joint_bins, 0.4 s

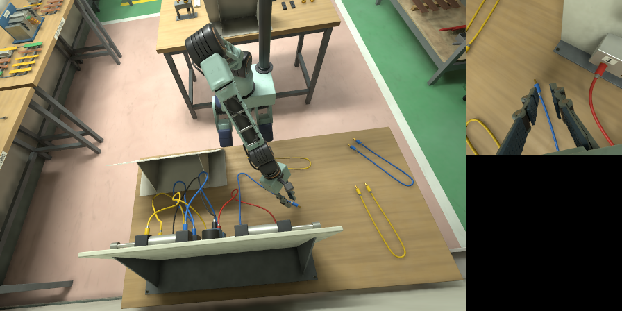R joints 25 38 38 108 -8 19 -38, 592 134 88, 33 35 -88, 73 -68 0, 26. Torso joints 368. Base. Camera 819 -11 967, -46 -6 -89, 8 99 -11

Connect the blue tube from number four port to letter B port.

131 139 131 128 125 123 119 48 128 128 128 128
